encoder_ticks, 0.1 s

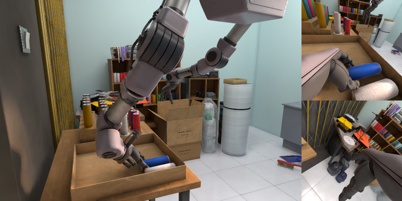R joints 27 -14 48 -22 -40 15, 624 -129 130, 0 0 -100, 100 0 0, 96, tips 15 -12 123, 26 105 124, 5 106 125, -16 106 122, -40 102 103. L joints -29 35 72 111 -52 -60, 140 348 27, -21 -62 -75, -97 25 7, 45, tips 15 -17 124, 23 -76 125, 5 -77 125, -11 -40 66, -27 -38 59. Torso joints 678. Base. Camera -457 696 420, 82 -53 -20, -54 -84 -2
2358,1888,2594,1800,1593,2214,96,15,-12,123,26,105,124,5,106,125,-16,106,122,-40,102,103,1713,2449,2871,3311,1460,1368,45,15,-17,124,23,-76,125,5,-77,125,-11,-40,66,-27,-38,59,678,0,0,2048

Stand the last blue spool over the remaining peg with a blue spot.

2358,1888,2594,1800,1593,2214,96,15,-12,123,26,105,124,5,106,125,-16,106,122,-40,102,103,1712,2449,2872,3311,1460,1368,34,15,-24,125,22,-69,125,5,-72,125,-11,-40,66,-27,-38,59,678,0,0,2048
